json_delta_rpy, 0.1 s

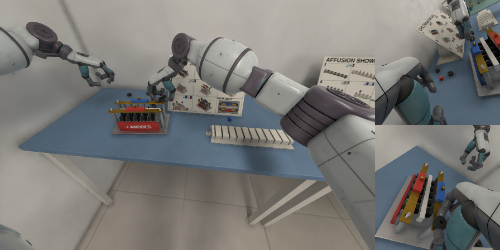R 710 342 112, 0 0 -100, -18 98 0, 11, tips 22 36 133, 27 80 135, 9 55 92. L 689 672 153, 11 -10 -99, -70 70 -14, 18, tips 25 -32 134, 25 -85 135, 9 -55 92. Camera 256 31 419, 71 28 -65, 37 -93 0

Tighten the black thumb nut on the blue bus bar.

{"right": {"grip": 0.12, "thumb": {"thumb_x": 0.0, "thumb_y": -1.5, "thumb_z": 0.0}, "index": {"index_x": 0.4, "index_y": 3.2, "index_z": -0.1}}}
